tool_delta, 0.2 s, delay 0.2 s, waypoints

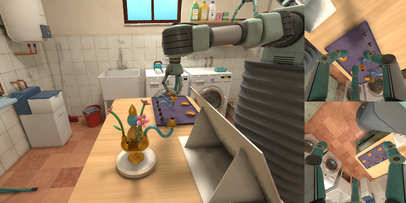R 587 -119 1035, 0 100 0, -88 0 -48, 142, tips 0 -82 147, 71 41 147, -71 41 147. L 112 256 787, -1 100 1, -100 -1 -4, 46, tips 0 31 146, 27 -15 147, -27 -15 147. Base. Camera 452, -1 38 93, 100 2 0

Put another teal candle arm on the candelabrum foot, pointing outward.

R501500499500500500500 L401476520501496503501t500498500i500500500m500500500 B500500500
